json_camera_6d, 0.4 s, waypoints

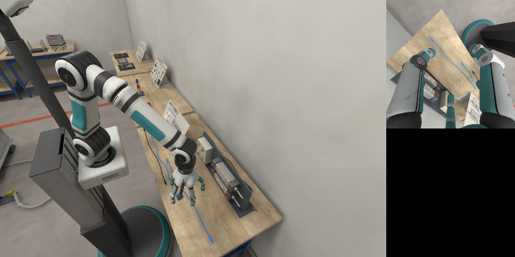R -29 265 759, -1 76 65, -43 -59 68, 121, tips 0 -62 153, 68 -22 151, 42 58 151, -42 58 151, -68 -22 151. Base. Camera 1090, 1 -76 -65
{"arm": {"position": [-0.029, 0.265, 0.759], "rotation": [-0.903, 0.275, -0.330, -0.430, -0.590, 0.683], "gripper": 0.121, "thumb": [0.000, -0.062, 0.153], "index": [0.068, -0.022, 0.151], "middle": [0.042, 0.058, 0.151], "ring": [-0.042, 0.058, 0.151], "little": [-0.068, -0.022, 0.151]}, "base": [0.000, 0.000, 0.000]}

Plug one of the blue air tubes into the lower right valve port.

{"arm": {"position": [-0.029, 0.265, 0.760], "rotation": [-0.903, 0.276, -0.330, -0.430, -0.590, 0.683], "gripper": 0.058, "thumb": [0.000, -0.025, 0.148], "index": [0.038, -0.013, 0.151], "middle": [0.023, 0.032, 0.151], "ring": [-0.023, 0.032, 0.151], "little": [-0.038, -0.013, 0.151]}, "base": [0.000, 0.000, 0.000]}
